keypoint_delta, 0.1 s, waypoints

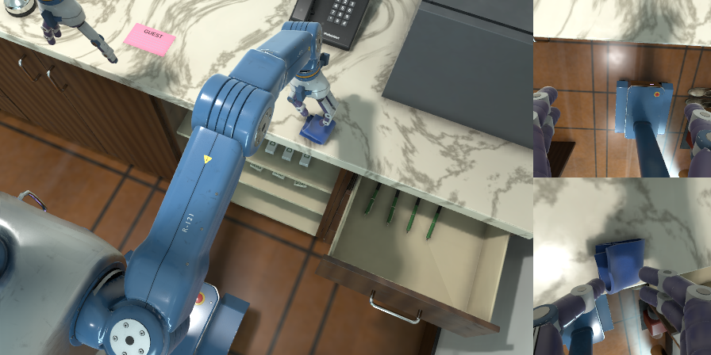R 117 921 559, 20 97 -13, 85 -24 -47, 34, tips 0 -26 145, 12 25 146, -12 25 146. L -401 786 650, 0 100 0, 92 0 -40, 126, tips 0 75 145, 12 -74 147, -12 -74 147. Camera 1208, 0 92 39, 100 0 0

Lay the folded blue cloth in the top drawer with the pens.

R496515502496502501508497494t500496500i500504500m500504500 L500500501
